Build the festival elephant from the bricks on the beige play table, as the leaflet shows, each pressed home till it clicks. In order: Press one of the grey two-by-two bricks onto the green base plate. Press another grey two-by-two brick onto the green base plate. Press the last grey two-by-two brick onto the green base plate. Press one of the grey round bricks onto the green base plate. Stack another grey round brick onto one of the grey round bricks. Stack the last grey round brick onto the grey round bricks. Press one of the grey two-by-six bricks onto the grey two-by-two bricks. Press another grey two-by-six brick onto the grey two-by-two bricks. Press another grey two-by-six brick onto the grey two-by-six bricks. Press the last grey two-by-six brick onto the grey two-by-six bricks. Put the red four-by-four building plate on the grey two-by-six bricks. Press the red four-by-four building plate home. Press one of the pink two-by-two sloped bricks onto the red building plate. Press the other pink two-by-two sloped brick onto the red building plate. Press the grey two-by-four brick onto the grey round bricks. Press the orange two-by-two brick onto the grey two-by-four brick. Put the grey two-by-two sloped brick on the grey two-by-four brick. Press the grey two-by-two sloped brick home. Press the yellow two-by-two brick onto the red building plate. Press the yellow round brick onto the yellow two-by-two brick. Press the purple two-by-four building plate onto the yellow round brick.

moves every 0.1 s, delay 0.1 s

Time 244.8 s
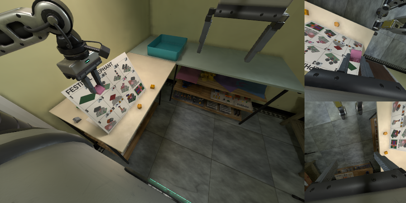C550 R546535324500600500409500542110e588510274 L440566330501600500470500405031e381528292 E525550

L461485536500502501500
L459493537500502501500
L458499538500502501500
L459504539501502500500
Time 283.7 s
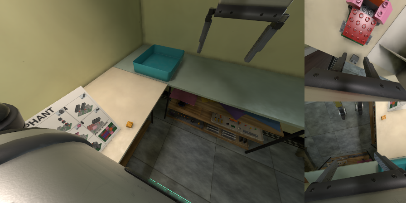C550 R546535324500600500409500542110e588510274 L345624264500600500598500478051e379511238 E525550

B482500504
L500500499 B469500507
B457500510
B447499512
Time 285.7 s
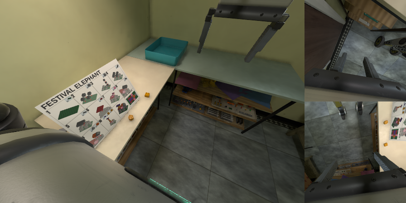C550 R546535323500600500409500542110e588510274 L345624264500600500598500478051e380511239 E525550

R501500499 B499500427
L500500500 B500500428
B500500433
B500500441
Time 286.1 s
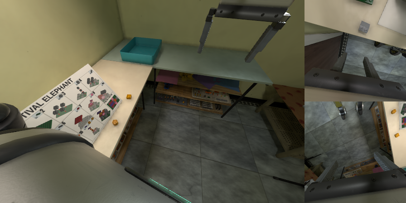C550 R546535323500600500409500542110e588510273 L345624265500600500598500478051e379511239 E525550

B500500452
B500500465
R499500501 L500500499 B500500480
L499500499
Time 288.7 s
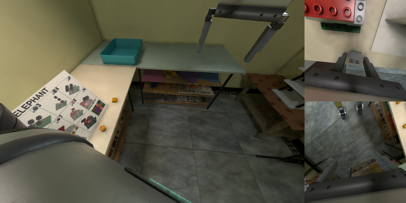C550 R546535324500600500409500542110e588510274 L345639262500600499598500480051e376523241 E525550

L500500500500500500460
L500500500500500500460
L500500500500500500490
L500500500500500500490
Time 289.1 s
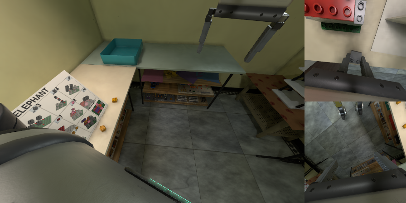C550 R546535324500600500409500542110e588510274 L345639262500600499598500479031e376523241 E525550

L500500500500500500490
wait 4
L500489500
L500477501
L500467507
L499462515500499500500
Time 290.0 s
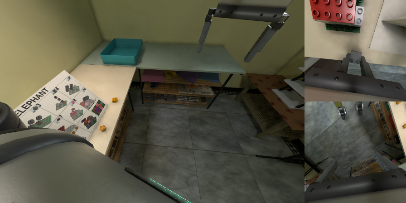C550 R546535324500600500409500542110e588510274 L345631264500600499598500479031e378516241 E525550

L497462523500498500500
L496464529500497500500
L495467536501496500500
L495471542501496499500e500490516
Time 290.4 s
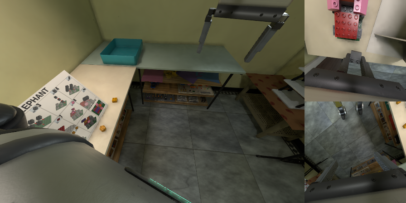C550 R546535324500600500409500542110e588510274 L343615275499600500599501483031e379505246 E525550

L495480547500496499500e497498521
L495489550500496500500
L495495551500496500500
L495497549500496500500
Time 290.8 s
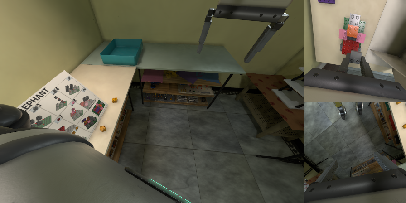C550 R546535324500600500409500542110e588510274 L341609296500600500599500489031e378506257 E525550

L494497544
L494497538501498501500
L495499530
L497502522
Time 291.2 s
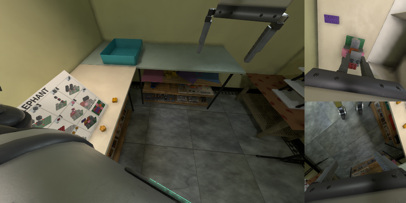C550 R546535324500600500409500542110e588510274 L339608312500600500600500493031e376511268 E525550

L499506513
L500507504
L500505500
hold
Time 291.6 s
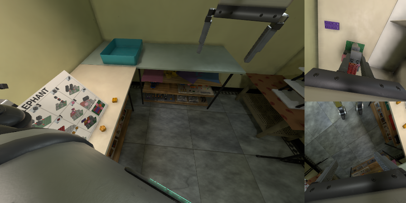C550 R546535324500600500409500542110e588510274 L339611316500600500600500493031e376513271 E525550

hold
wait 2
L499504501
L498509502
L498514502
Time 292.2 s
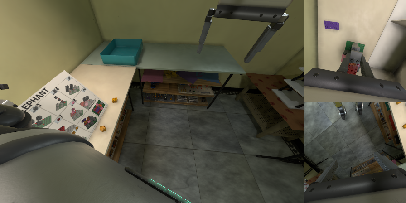C550 R546535324500600500409500542110e588510274 L338612316500600500600500493031e376515272 E525550

L499516500
L500512499
L500506500
L500502500
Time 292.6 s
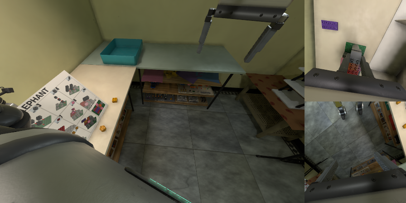C550 R546535324500600500409500542110e588510274 L338617316500600500600500493031e376517274 E525550

L500501499
hold
L500501499
hold
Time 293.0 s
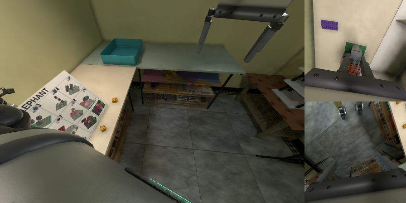C550 R546535324500600500409500542110e588510274 L338618316500600500600500493031e376517274 E525550

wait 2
L500500500499500499500
L500499500
L500499501
L500500501
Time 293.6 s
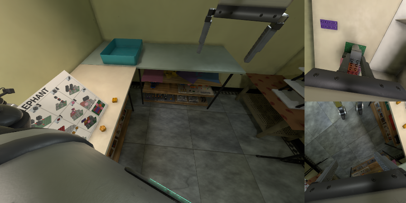C550 R546535324500600500409500542110e588510274 L338617316501600499600499493031e376518274 E525550

L500501500
L500502500
L500502500
L501503500
hold
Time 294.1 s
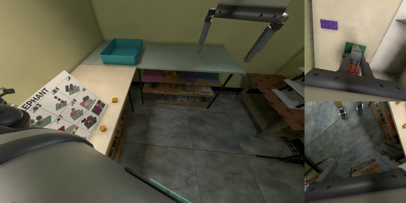C550 R546535324500600500409500542110e588510274 L338618316500600500600500493031e376518275 E525550

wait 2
L501500500
L501499501
hold
L500501500
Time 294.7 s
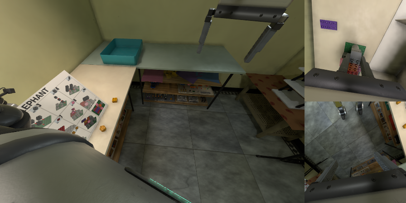C550 R546535324500600500409500542110e588510274 L338617316500600499600500493031e376518274 E525550

hold
L500502500
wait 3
L500502500501500500500
L500502499501500501500
L499506499
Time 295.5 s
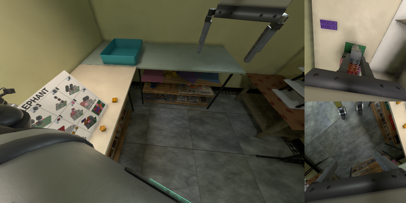C550 R546535324500600500409500542110e588510274 L338618316500600500600500493031e376517274 E525550

L499509499
L499508499
hold
hold
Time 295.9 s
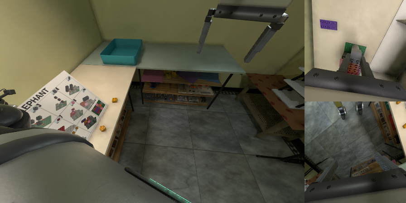C550 R546535324500600500409500542110e588510274 L338619316500600501600500493031e376518275 E525550

L499508499
L500510499
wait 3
L500505499
L499501499500500500515
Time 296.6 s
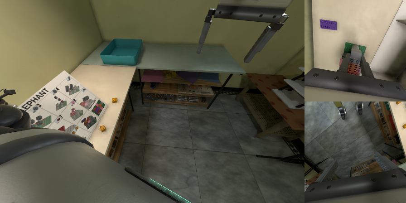C550 R546535324500600500409500542110e588510274 L338619316500600501600500493031e376518275 E525550

L499500499500500500510
hold
hold
L500497500
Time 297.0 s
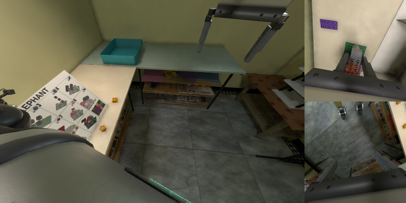C550 R546535324500600500409500542110e588510274 L338619316500600501600500493041e376518274 E525550

L500488500
L499479500499500500500e500491490
L499483500
L500494500
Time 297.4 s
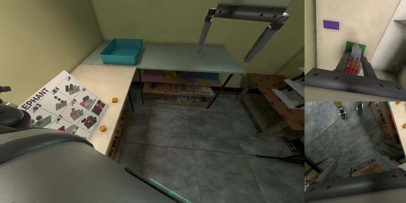C550 R546535324500600500409500542110e588510274 L338612316500600500600500493041e376515271 E525550

hold
hold
L500500500500500500460
hold
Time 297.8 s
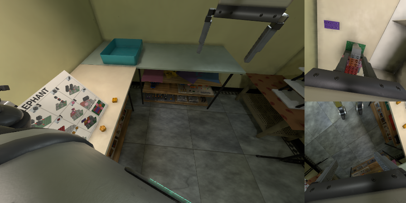C550 R546535324500600500409500542110e588510274 L338612315500600500600500493036e376515271 E525550

L501501501
hold
L501501500
L500503496
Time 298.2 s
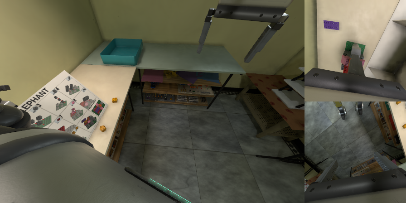C550 R546535324500600500409500542110e588510274 L338613316500600500600500493000e376515271 E525550

L499506494
L500507495
L500507498
L501506499
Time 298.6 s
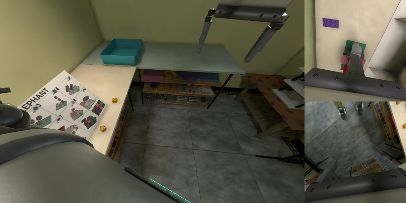C550 R546535324500600500409500542110e588510274 L338615314500600500600500493000e376516271 E525550

L500505500
hold
L501506501
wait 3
L501500500
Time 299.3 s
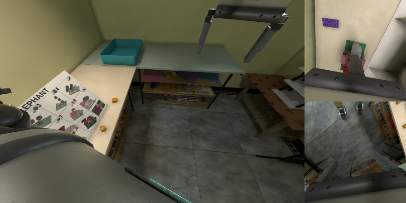C550 R546535324500600500409500542110e588510274 L338615314499600500600501493000e375516272 E525550

L502493501
L504483503
L509473506500501500540
L516464510500503500540
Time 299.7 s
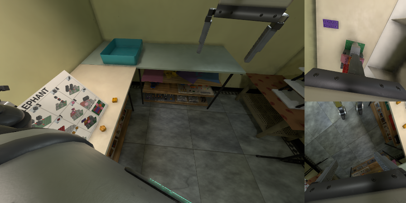C550 R546535324500600500409500542110e588510274 L340609315500600500600500492009e376511269 E525550

L523458515500506500540
L527454516500510500511
L528453516500513499500
L528454517500515499500e506484490
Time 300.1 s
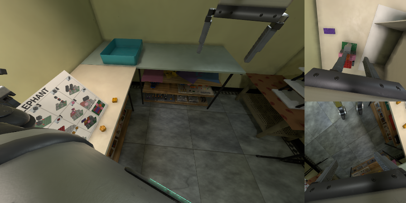C550 R546535324500600500409500542110e588510274 L351590322500600500598500479050e380501265 E525550

L529457518500516500500
L531461521500516500500
L534464523500516499500
L537469525500516499500
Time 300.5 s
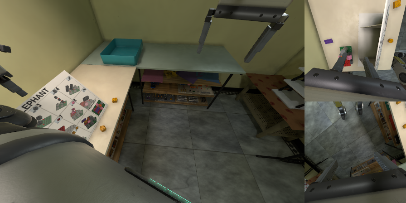C550 R546535324500600500409500542110e588510274 L364572330500600500590501457050e382496264 E525550

L540475525500516499500
L542484526500516500500
L544492529500516500500
L545501531500516499500
